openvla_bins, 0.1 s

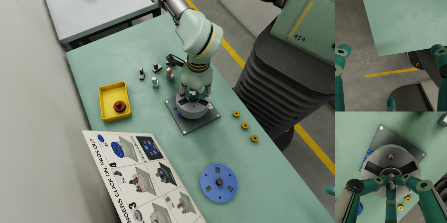R 88 -61 650, 5 43 90, 89 -42 15, 11, tips 0 -14 146, 11 7 146, -12 6 147. L 415 220 391, 6 43 90, -73 -60 34, 142, tips 0 82 147, 71 -41 147, -71 -41 147. Base. Camera 689, -6 -43 -90

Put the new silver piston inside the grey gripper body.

128 129 130 128 128 128 1 128 128 128 128 128 128 128 128 128 128 128 128 128 128 128 255 128 128 128 128 128 128 128 128 128 128 128 128
